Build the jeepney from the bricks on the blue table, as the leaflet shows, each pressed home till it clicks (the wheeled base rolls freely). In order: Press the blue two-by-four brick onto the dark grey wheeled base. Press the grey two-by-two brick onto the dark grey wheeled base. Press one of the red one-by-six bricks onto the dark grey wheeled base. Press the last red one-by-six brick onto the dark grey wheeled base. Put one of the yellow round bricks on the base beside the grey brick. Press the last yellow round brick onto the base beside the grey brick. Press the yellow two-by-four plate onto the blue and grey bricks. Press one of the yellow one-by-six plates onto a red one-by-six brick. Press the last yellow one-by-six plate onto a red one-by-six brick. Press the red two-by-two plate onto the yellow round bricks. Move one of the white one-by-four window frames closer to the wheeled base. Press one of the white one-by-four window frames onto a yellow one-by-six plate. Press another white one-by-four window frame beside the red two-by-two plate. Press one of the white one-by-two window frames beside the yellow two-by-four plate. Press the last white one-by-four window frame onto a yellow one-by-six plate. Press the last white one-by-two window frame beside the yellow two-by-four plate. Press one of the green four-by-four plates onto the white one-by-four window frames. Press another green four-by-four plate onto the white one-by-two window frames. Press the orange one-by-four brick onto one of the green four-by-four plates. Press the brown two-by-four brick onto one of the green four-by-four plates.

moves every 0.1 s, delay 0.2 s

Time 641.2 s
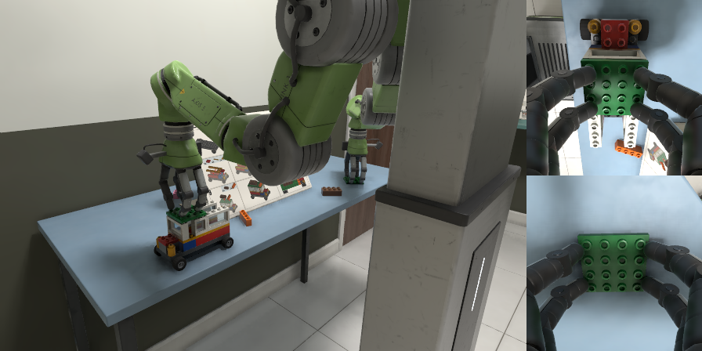C518 R587599547501600500496500400052t518466647i518534647m482534647r482466647e578525471 L458573420499600501432499573031t518524646i518476646m482476646r482524646e508527364

Lt501501500
L501510497m500499501
L501510497r500500501
L501511497
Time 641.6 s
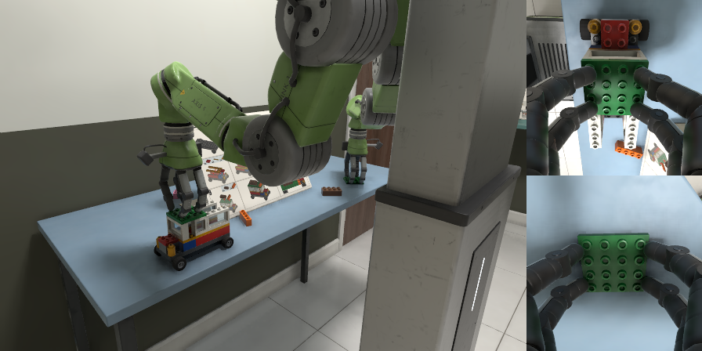C518 R587599547501600500496500400052t518466646i518534647m482534647r482466647e578525471 L458573419499600501432499573032t519524646i518476646m482477646r482524646e508527364

Ri500499501 L501512497
L502513497t499499500i500499502m500498502
Rr500500499 L502514497
L501515497
